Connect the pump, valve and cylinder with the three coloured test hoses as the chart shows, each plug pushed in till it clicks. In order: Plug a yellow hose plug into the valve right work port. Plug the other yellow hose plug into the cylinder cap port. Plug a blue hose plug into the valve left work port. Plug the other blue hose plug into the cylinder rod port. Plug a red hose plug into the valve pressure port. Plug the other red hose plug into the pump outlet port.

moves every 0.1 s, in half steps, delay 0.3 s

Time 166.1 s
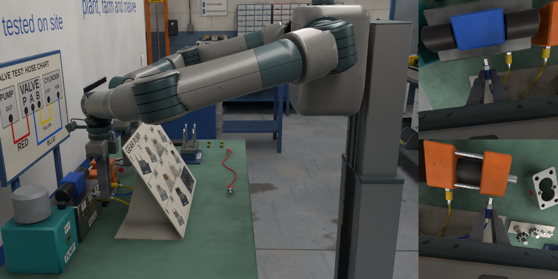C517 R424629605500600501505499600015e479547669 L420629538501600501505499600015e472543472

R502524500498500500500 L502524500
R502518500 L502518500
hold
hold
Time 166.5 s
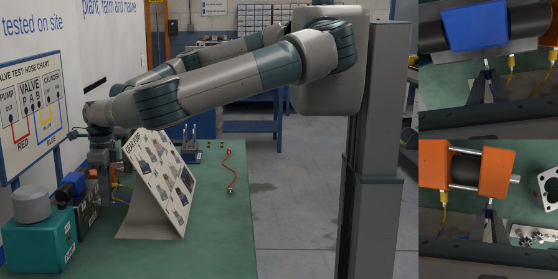C517 R424635605500600500505500600015e480550668 L420635538500600500505500600015e472547473

hold
hold
hold
L500498500
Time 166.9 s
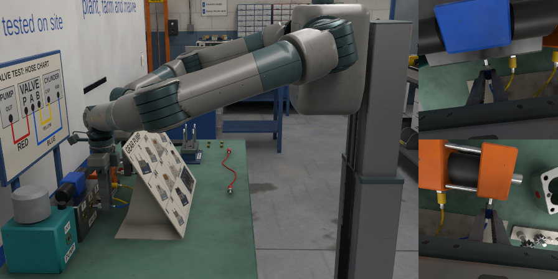C517 R424637605500600500505500600015e480551668 L420637538500600500505500600015e472548474

hold
L498498500
L496498500
L496498500
L494498500
hold
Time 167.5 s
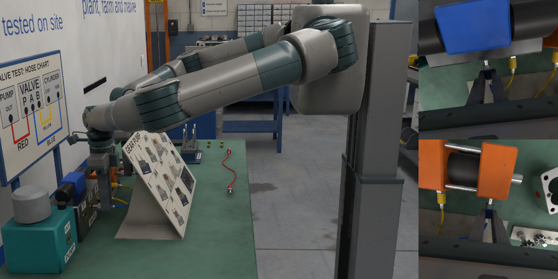C517 R424638605500600500505500600015e480551668 L420638538500600500505500600015e472548474

L496496502
L496496502
L494496502
L494498502
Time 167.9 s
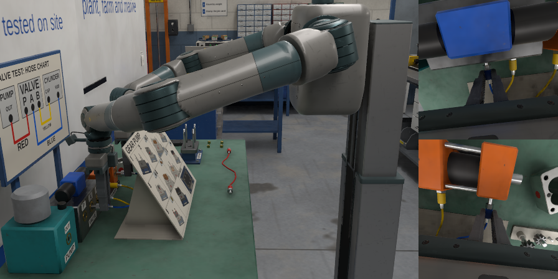C517 R424638605500600500505500600015e480551668 L419638538500600500505500600015e472548475

L494498502
L494498502
L492498502
L492498502
